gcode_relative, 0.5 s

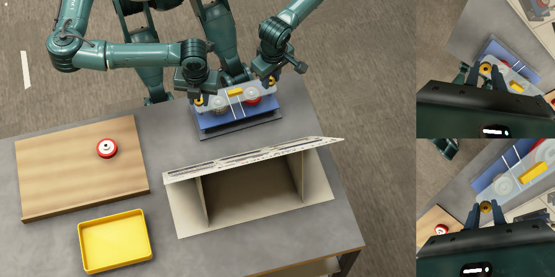R 457 -94 118, 0 0 -100, 53 85 0, 26. L 478 105 119, 0 0 -100, 29 -96 0, 26. Base. Camera 1282 -344 1533, -44 14 -88, 38 92 -4

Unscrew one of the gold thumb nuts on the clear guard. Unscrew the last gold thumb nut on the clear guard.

T1 G91 G1 X0.8 Y-0.3 Z0.1 A-0.2 B-0.1 C59.9 S20.6
T2 G91 G1 X0.2 Y0.9 Z0.2 A0.1 B-0.1 C59.9 S20.6
